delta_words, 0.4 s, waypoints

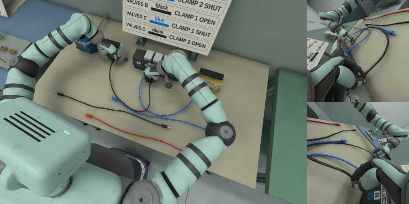R -13 642 362, -1 100 -1, -94 0 34, 8, tips 11 29 104, 19 49 105, 6 50 105. L -203 641 485, 0 100 -1, -95 0 31, 7, tips 15 -29 104, 22 -49 105, 5 -49 106. Base. Camera 687, 0 93 37, 100 0 0

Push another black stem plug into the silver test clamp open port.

R down 1 away 1 tipaway 0 close 8t503522491i499492497m498488494 L away 4 tipaway 0 close 7t502468483i494518492m499519489 B500500500
